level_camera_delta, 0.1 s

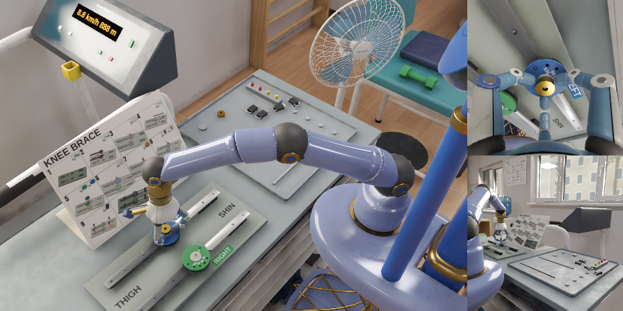R -181 1082 745, -1 100 -1, 21 1 98, 35, tips 0 -26 132, 22 13 133, -23 12 133. Base. Camera 1138, 1 72 69, 100 -1 0

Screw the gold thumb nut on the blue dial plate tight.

R500500500500470500501t500500500i500500500m500500500 B500500500
